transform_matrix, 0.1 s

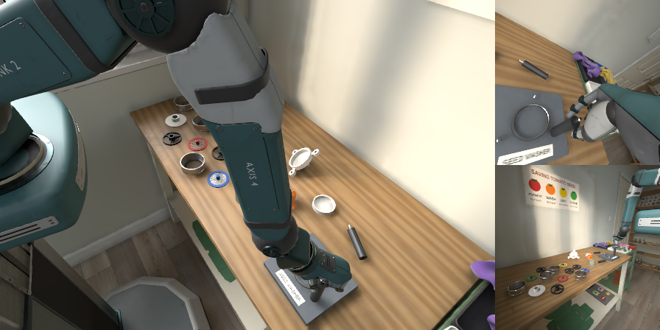R 507 -286 103, 0 0 -100, 83 -56 0, 1, tips 3 34 124, 28 57 126, 7 44 70. Camera 259 -436 718, 30 62 -72, 90 -43 0
matrix: 0.561 0.828 -0.001 0.507 0.828 -0.561 -0.001 -0.286 -0.002 0.000 -1.000 0.103; gripper: 0.001; thumb: 0.003 0.034 0.124; index: 0.028 0.057 0.126; middle: 0.007 0.044 0.070

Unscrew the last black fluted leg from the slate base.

matrix: 0.561 0.828 0.001 0.507 0.828 -0.561 0.000 -0.287 0.000 0.000 -1.000 0.102; gripper: 0.005; thumb: 0.000 0.031 0.124; index: 0.029 0.060 0.126
